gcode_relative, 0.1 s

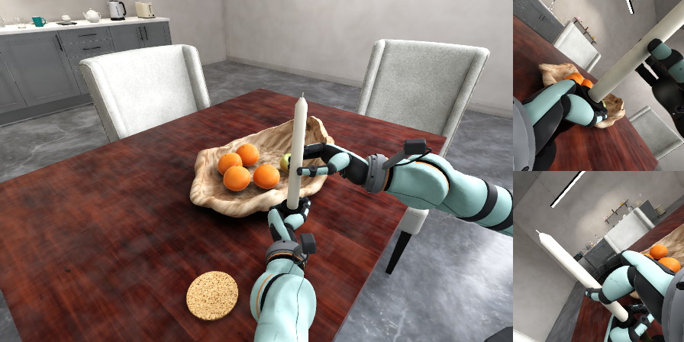R 400 333 258, -31 95 0, 95 31 4, 15, tips 13 22 104, 18 50 105, 3 50 105. L 425 306 153, 65 -76 4, -76 -64 4, 0, tips 11 -35 104, 16 -40 105, 3 -40 104. Camera 39 430 496, 82 -7 -56, -8 -100 0

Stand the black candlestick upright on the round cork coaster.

T1 G91 G1 X0.6 Y0.7 Z-2.1 A0.0 B0.0 C0.0 S0.5
T2 G91 G1 X0.0 Y0.0 Z0.0 A0.0 B0.0 C0.0 S0.2
